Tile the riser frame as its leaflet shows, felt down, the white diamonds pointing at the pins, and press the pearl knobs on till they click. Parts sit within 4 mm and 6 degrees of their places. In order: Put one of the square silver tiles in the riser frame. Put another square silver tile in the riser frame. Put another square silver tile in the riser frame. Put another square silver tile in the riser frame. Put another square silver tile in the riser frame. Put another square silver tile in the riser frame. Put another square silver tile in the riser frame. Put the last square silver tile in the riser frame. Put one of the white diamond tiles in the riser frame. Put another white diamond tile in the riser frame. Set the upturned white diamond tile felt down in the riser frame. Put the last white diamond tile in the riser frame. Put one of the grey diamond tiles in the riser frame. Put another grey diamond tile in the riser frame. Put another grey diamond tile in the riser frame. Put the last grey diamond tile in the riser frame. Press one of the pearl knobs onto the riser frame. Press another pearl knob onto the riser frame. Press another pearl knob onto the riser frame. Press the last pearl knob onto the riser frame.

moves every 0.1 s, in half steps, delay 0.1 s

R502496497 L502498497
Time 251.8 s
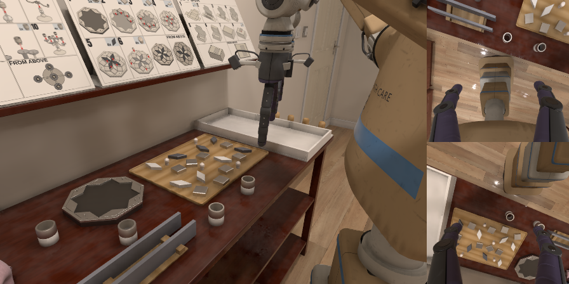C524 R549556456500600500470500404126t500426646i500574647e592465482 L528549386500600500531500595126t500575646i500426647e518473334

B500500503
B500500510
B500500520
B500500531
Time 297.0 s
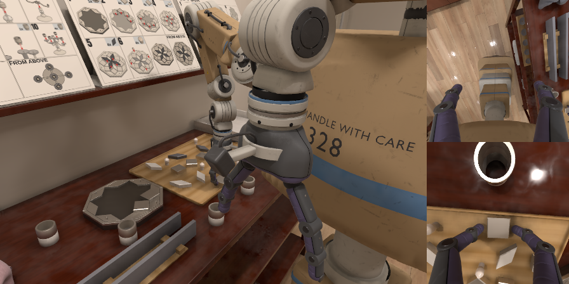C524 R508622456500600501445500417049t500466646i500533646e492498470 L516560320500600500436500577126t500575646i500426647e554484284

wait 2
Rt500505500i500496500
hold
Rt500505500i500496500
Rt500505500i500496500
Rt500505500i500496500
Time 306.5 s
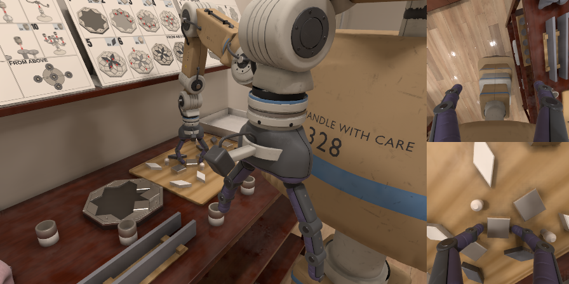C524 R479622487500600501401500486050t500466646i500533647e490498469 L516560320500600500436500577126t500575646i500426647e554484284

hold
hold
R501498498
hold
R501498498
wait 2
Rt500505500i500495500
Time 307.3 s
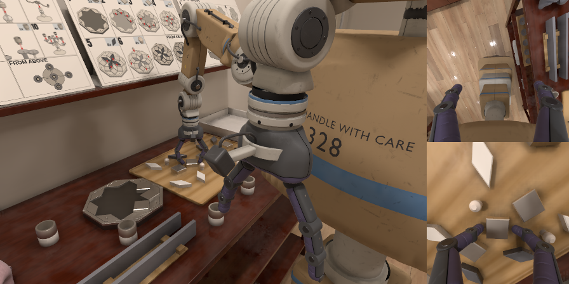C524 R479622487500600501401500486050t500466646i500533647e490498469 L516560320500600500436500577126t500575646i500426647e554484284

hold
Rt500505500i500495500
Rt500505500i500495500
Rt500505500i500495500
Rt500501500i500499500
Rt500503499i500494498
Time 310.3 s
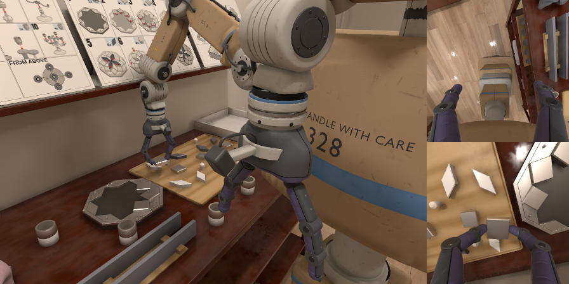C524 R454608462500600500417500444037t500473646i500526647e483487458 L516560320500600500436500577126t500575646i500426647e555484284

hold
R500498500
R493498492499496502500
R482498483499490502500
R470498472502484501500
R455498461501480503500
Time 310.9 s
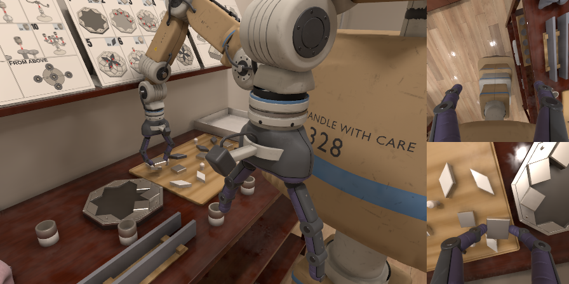C524 R453608461500600500419500441037t500473646i500526647e482488458 L516560320500600500436500577126t500575646i500426647e554484284

R450500455500478500500
R500498500500500500500
hold
hold
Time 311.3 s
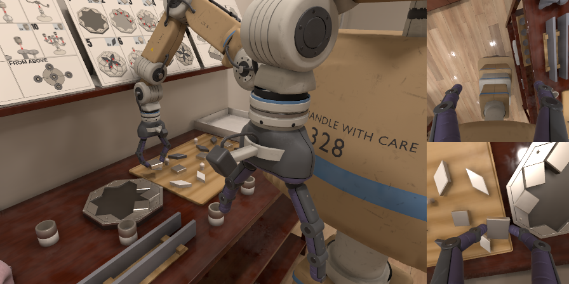C524 R451608458500600500422500438037t500473646i500526647e481489457 L516560320500600500436500577126t500575646i500426647e554484284

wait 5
R497496501
R493496496500496500500
R485496489499492502500
R500498500500500500500 L500498500
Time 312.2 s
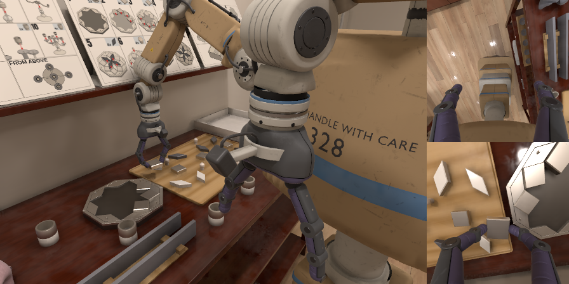C524 R451608458500600500422500437037t500473646i500526647e480489457 L516560320500600500436500577126t500575646i500426647e554484284

hold
hold
hold
hold
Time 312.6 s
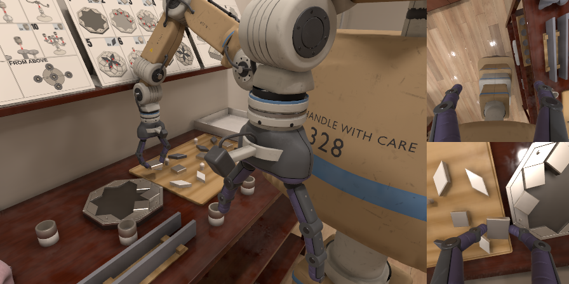C524 R451609458500600500422500437037t500473646i500526647e480489457 L516560320500600500436500577126t500575646i500426647e554484284

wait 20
R512496495
R521496487500498500500
R522494482500490500500
R518492480500480500500
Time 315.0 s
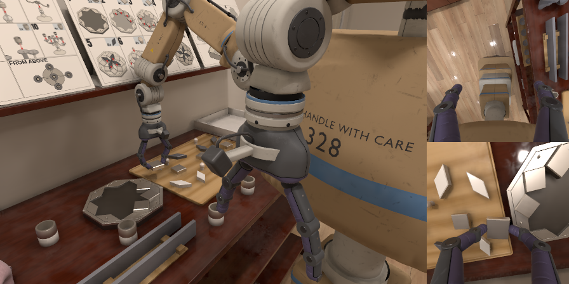C524 R453609456501600500424501435037t500473646i500526647e481488457 L515560320500600500436500577126t500575646i500426647e554484284

R516494477500470500500
R513496473500464500500
R509498468500462500500
R503498463500460500500
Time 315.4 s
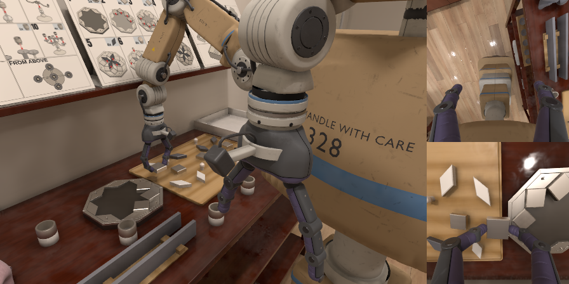C524 R455608451500600500439501421037t500473646i500526647e481487456 L516560320500600500436500577126t500575646i500426647e555484284

R497498461499462502500
R493496459499462502500
R490494460500460500500
R490494460500462500500
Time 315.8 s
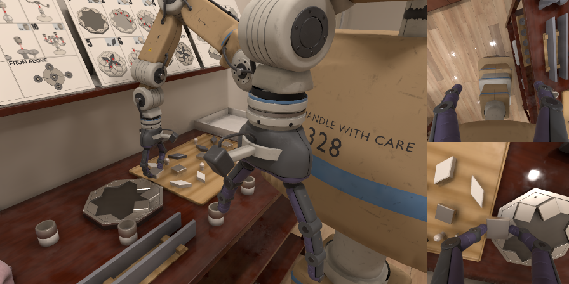C524 R454608442500600500467500406037t500473646i500526647e478487453 L516560320500600500436500577126t500575646i500426647e555484284

R490496460500462500500
R489498459500460500500e479508481
R489498459500460500500
R489498459497462501500
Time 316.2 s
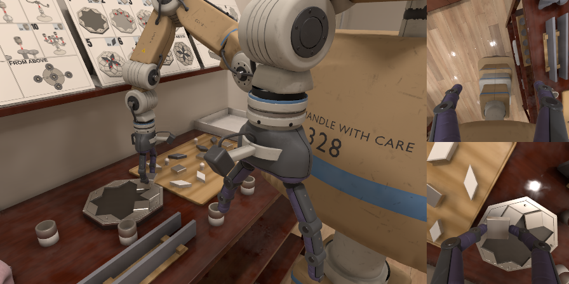C524 R452609435500600501491501400037t500473646i500526647e475488451 L516560320500600500436500577126t500575646i500426647e555484284

R488496461497462501500
R488496461500460500500
R485496462500462500500
R482496462499462502500e476506470
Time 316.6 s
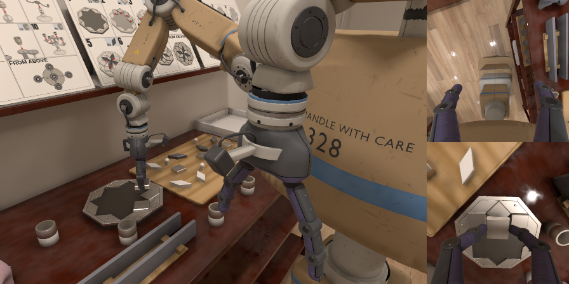C524 R449609427500600500520500402037t500473646i500526647e471490447 L516560320500600500436500577126t500575646i500426647e555484284

R482498462499460502500
R483500465500462500500
R480502466500462500500
R476502466499460502500
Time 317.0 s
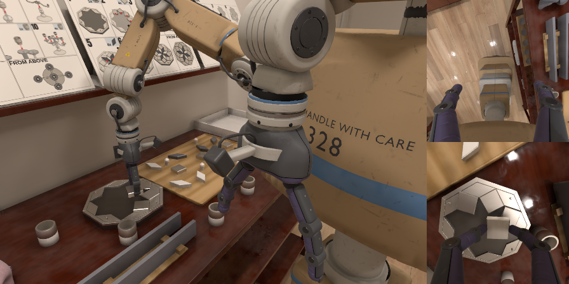C524 R445609420500600500546500411037t500473646i500526647e467490441 L516560320500600500436500577126t500575646i500426647e554484284

R478506467499462502500
R479506468500462500500
R483508470500460500500
R490508473499462502500
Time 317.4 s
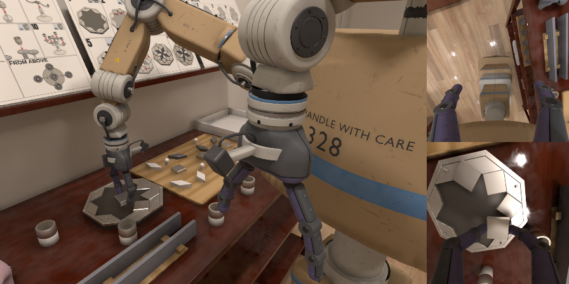C524 R439611414500600500569500428037t500473646i500526647e462492434 L516560320500600500436500577126t500575646i500426647e554484284

R495508481499472502500
R496508486499482502500
R500510496
R503514499
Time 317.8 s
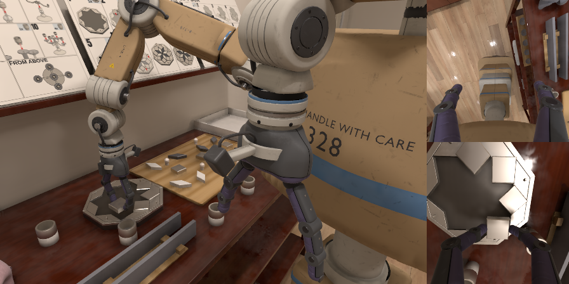C524 R438614410500600500582500442037t500473646i500526647e459495428 L516560320500600500436500577126t500575646i500426647e554484284

R502514501500500500500
R502510501
R504504500
hold
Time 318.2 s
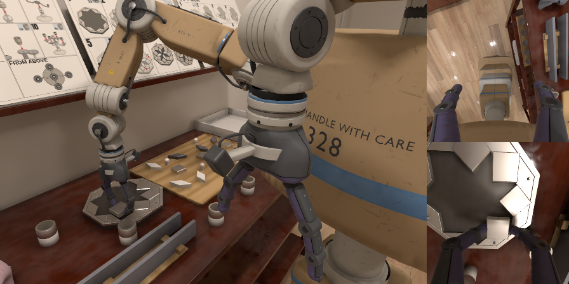C524 R437617410500600500582500442037t500473646i500526647e458497428 L516560320500600500436500577126t500575646i500426647e554484284

hold
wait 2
R504498500
R507500499500498500500
R508502498
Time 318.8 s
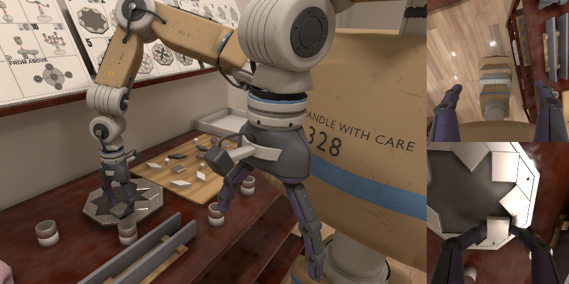C524 R438618410500600500582500443037t500473646i500526647e458497428 L516560320500600500436500577126t500575646i500426647e554484284

R506500497
R506498497
R505496496
R505496496
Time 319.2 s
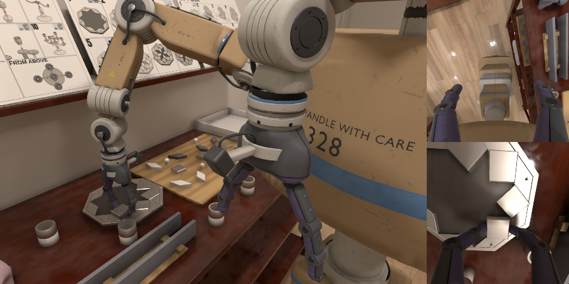C524 R439618410500600500582500443037t500473646i500526647e458498427 L516560320500600500436500577126t500575646i500426647e554484284

R505496496
hold
hold
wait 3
Rt500503499i500495499
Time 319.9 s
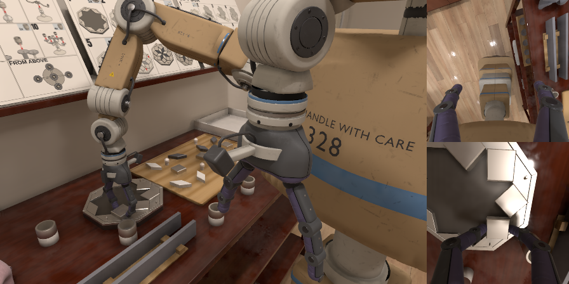C524 R439618409500600500582500443036t500473646i500526646e458497427 L516560320500600500436500577126t500575646i500426647e554484284

Rt500501500i500500501
Rt500498500i500502500
Rt500496500i500504500
hold
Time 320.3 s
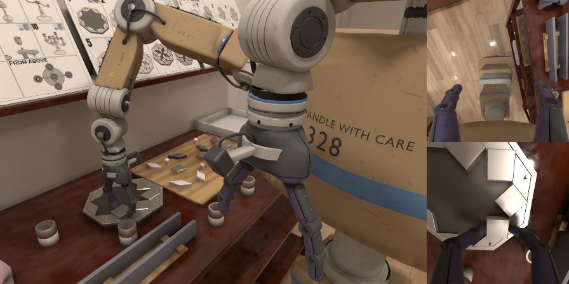C524 R439618409500600500582500443041t500470646i500528647e458497427 L516560320500600500436500577126t500575646i500426647e554484284

Rt500498500i500503500
hold
hold
Ri500501500
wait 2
R503490499
R503484499
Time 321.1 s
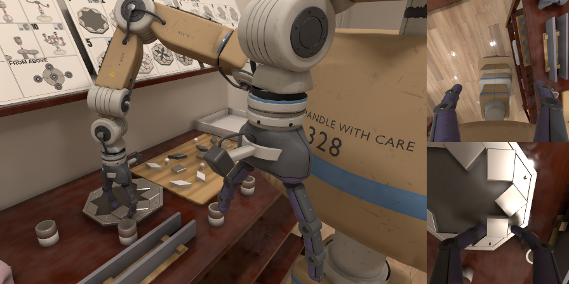C524 R439618409500600500582500443046t500468646i500531647e458497427 L516560320500600500436500577126t500575646i500426647e554484284

R503480499
R504476500
R513476510
R523478520500502500500e513482517
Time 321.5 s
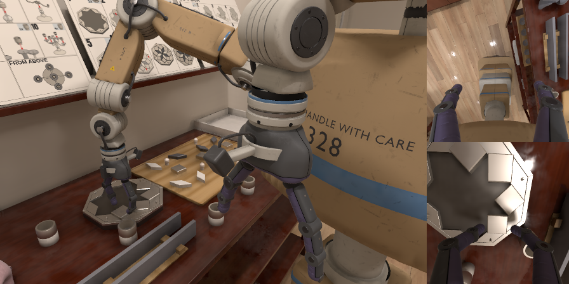C524 R439614409500600500582500443046t500468646i500531647e459495428 L516560320500600500436500577126t500575646i500426647e554484284

R537478537
R548478550500504500500t500499500i500501500
R558482563
R567486573500502500500e538478551
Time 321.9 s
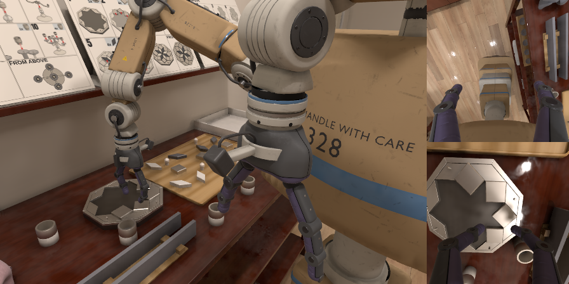C524 R447611417500600499581500441047t500468646i500532647e464490435 L516560320500600500436500577126t500575646i500426647e554484284

R572488575500502500500
R572490575502504501500t500499500i500501500
R573492578503504499500
R570494579501504498500
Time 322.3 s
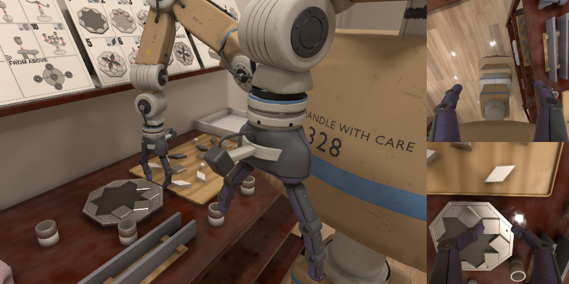C524 R463609435499600500580501439049t500467646i500532647e475484448 L516560320500600500436500577126t500575646i500426647e554484284

R572496580e533484523
R573496578501504498500t500499500i500501500
R572498575
R571500573502504501500
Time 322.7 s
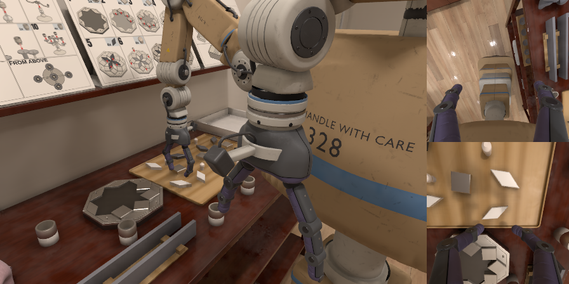C524 R478609451500600499578500438050t500466646i500533647e482481453 L516560320500600500436500577126t500575646i500426647e555484284

R574500576
R576498580500504500500
R575498579
R574502576501504498500
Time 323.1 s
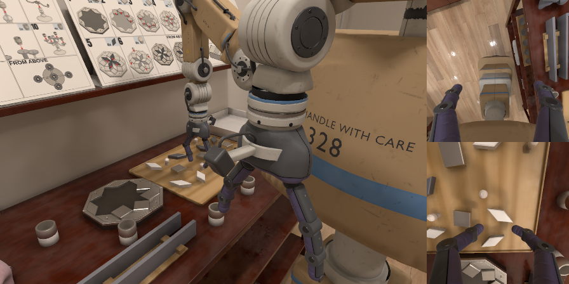C524 R490609465499600499577500436050t500466646i500533647e487482457 L516560320500600500436500577126t500575646i500426647e555484284

R574504576
R575504575500504500500
R578502577
R577502576502502501500
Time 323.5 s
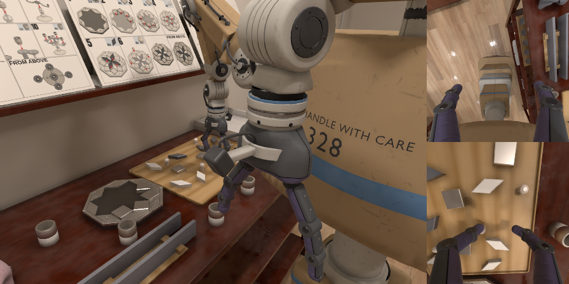C524 R507610483499600499575500434050t500466646i500533647e492488465 L516560320500600500436500577126t500575646i500426647e554484284

R562502565503502499500e529526530
R547500554503502499500e586494535
R542500547e639476535
R547508543500504500500e647494533
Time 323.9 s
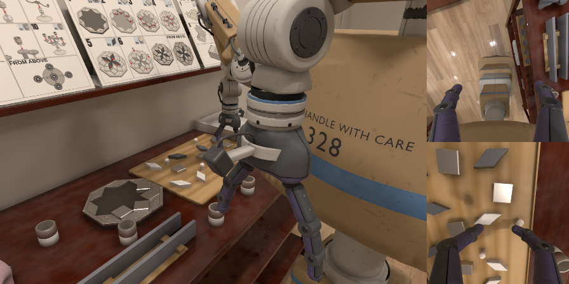C524 R517611494499600500575500434050t500466646i500533647e501490471 L516560320500600500436500577126t500575646i500426647e554484284

R549518544e628522526
R541522537501504498500e596534518
R529522526e563534511
R519518515e538530510
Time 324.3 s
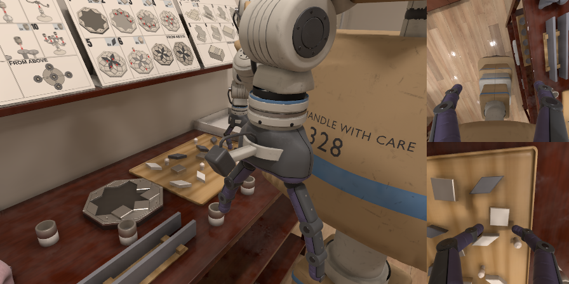C524 R526616502499600499573500432051t500466646i500533647e531494476 L516560320500600500436500577126t500575646i500426647e555484284

R509518505501502498500
R504518500e512524507
R502516501
R502512501e511518504
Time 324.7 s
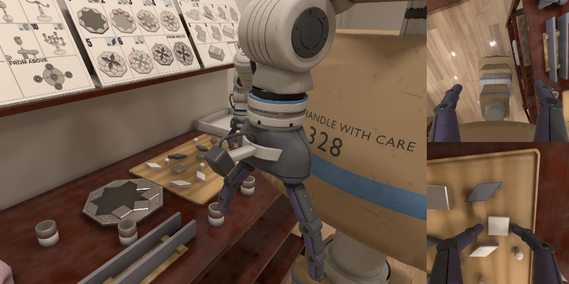C524 R527621503499600499573500431051t500466646i500533647e535499478 L516560320500600500436500577126t500575646i500426647e554484284

R500506500
R500502500
hold
hold
hold
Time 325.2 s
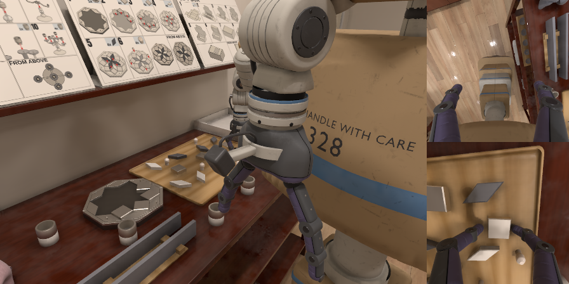C524 R527622503500600500573500431051t500466646i500533647e536500478 L516560320500600500436500577126t500575646i500426647e554484284

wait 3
R501498498
hold
hold
Rt500501500i500499500
Rt500505500i500495500
hold
Rt500505500i500495500
Rt500505500i500494500
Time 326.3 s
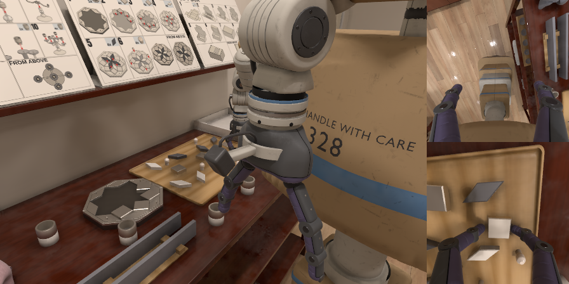C524 R527622503500600500573500431043t500470646i500530647e536500478 L516560320500600500436500577126t500575646i500426647e554484284

Rt500505500
Rt500501500i500498499
Rt500503499i500493498
Rt500506498i500489497
